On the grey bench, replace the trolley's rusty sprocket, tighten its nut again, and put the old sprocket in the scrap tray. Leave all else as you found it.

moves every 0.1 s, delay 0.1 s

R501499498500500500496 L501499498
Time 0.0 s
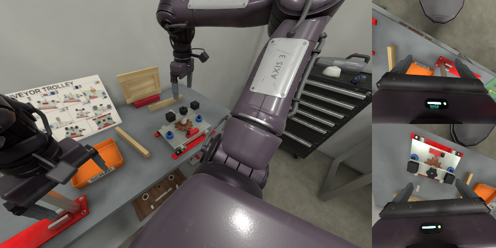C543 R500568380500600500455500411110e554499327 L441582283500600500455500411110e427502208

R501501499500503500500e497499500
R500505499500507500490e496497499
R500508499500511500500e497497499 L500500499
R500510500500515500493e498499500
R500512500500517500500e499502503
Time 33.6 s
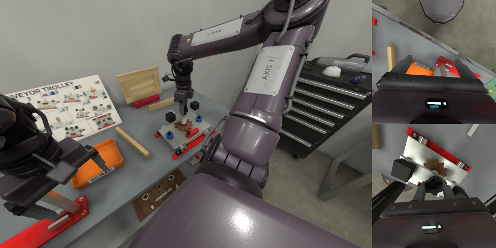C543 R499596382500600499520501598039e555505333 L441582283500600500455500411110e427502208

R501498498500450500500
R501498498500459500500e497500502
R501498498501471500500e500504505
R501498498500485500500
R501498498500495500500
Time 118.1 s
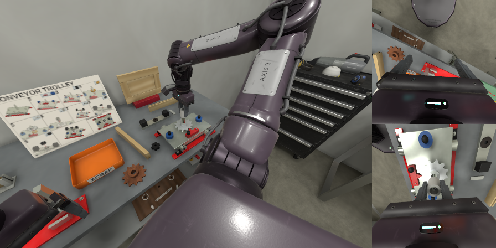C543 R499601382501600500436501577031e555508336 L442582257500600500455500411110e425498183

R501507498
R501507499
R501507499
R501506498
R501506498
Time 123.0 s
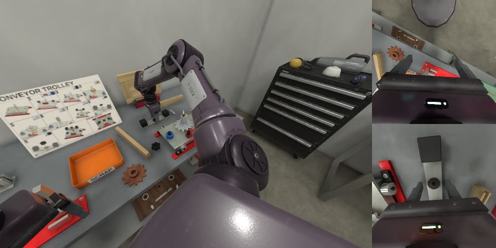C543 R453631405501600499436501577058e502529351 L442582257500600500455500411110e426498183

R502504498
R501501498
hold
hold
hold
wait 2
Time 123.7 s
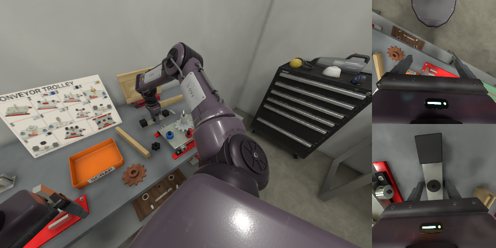C543 R453634405501600500436501577058e502531352 L442582257500600500455500411110e426498183

R500498499500500500460
R500499499500500500460
R500499498500500500460
hold
hold
R501499498500500500460
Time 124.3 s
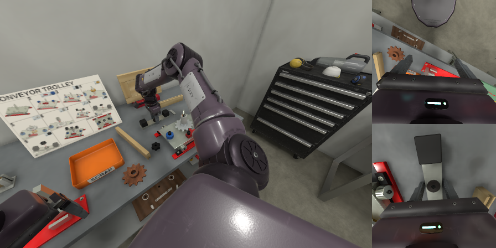C543 R453634405501600500436501577043e502531352 L442582257500600500455500411110e426498183

R501499499500500500490
R501499499500500500490
R501499499500500500490
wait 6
R501496498
R501493498
R500487498
R500482498
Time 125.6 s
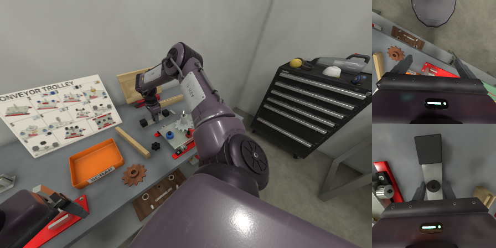C543 R453633405501600499436501577042e502530352 L442582257500600499455500411110e426498183

R500476498
R500472498
R500469498
R502467498
R505464497
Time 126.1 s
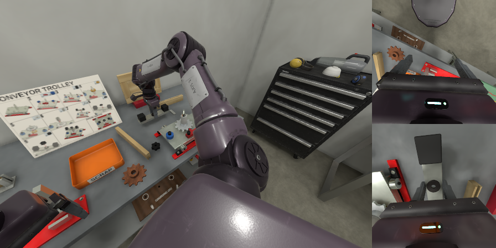C543 R453621405501600500436501577042e503523349 L442582257500600500455500411110e426498183

R508461496
R511462494
R515465491e513485494
R518466490e516485494
R520467489500500500500e517483491
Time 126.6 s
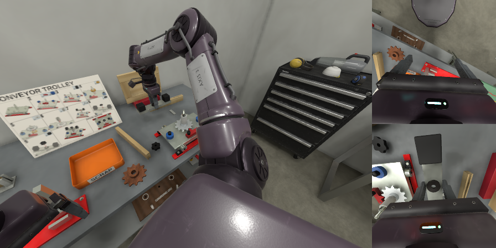C543 R458602403500600500436500577042e510513345 L442582257500600500455500411110e426498183

R524471487
R527477485
R530485483
R532492482
R534495482
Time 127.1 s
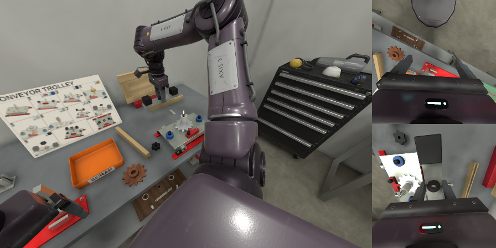C543 R471589396500600500436500577042e525504340 L442582257500600500455500411110e426498183

R534496482
R533497482
R532496482
R530496483
R526497485
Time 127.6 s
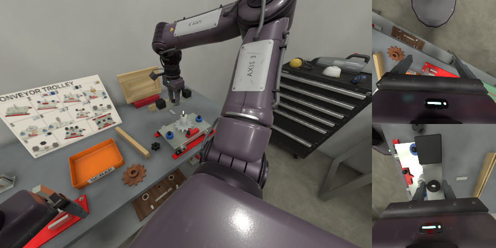C543 R490588388500600500436500577042e545502335 L442582257500600500455500411110e425498183

R521500487
R515503489
R508506493
R502508497
R500506499
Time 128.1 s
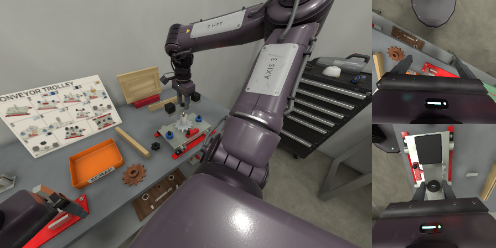C543 R499590382500600500436501577042e554503332 L442582257500600500455500411110e425498183

R501502499
hold
hold
hold
hold
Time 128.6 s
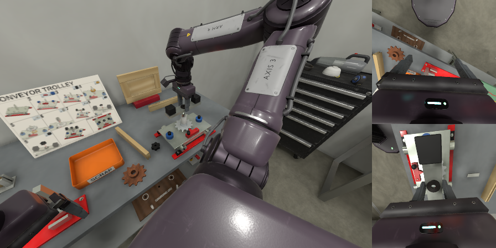C543 R500592382500600500436501577042e555504332 L442582257500600500455500411110e425498183

R500498499
hold
hold
hold
R500499498
R500501498
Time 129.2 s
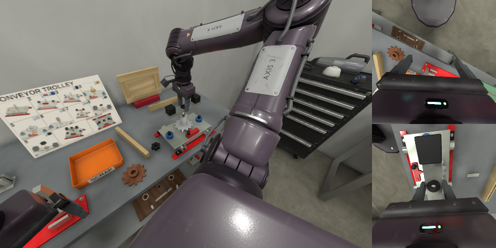C543 R500592382500600500436501577042e555504332 L442582257500600500455500411110e425498183

R499503498
R499504498
R500505498
R500505498
R500502498
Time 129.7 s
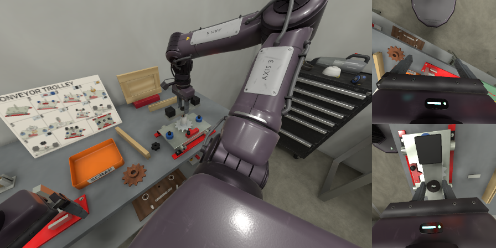C543 R499595382501600500436501577042e555505334 L442582257500600500455500411110e425498183

R501500498
hold
R500498499
hold
hold
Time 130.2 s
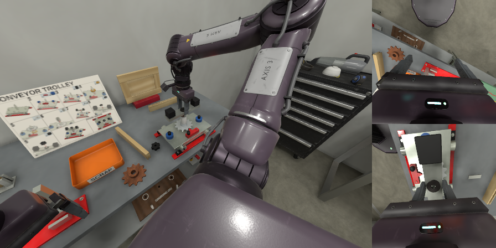C543 R499596382501600500436501577042e555506334 L442582257500600500455500411110e425498183

hold
R501498499
hold
R501498499
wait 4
R501498499
R501499499
R501500498
R501500498
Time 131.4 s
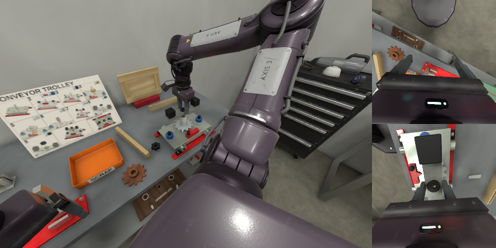C543 R499597383500600500436501577042e555506335 L442582257500600500455500411110e425498183

R501499498
R501499498
R500500498
hold
R500500499
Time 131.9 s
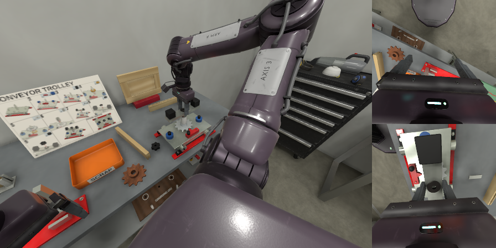C543 R499598383501600500436501577042e555506335 L442582257500600500455500411110e425498183

hold
R501499498
R501498498
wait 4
R500498497
hold
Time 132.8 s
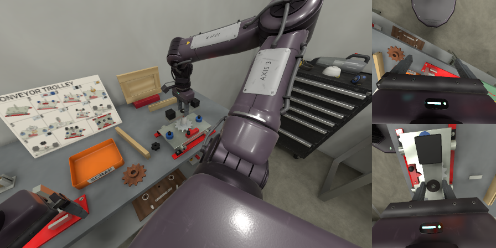C543 R499598383501600500436501577042e555507335 L442582257500600500455500411110e425498183

R501499497
R501500497
R501500498
R501500498
R501500498e500505504
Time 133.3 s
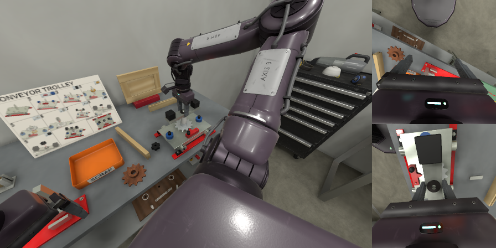C543 R499599382500600500436501577042e555507335 L442582257500600500455500411110e425498183

R500500499e500505504
R500500499e498502503
Re498500502
hold
hold
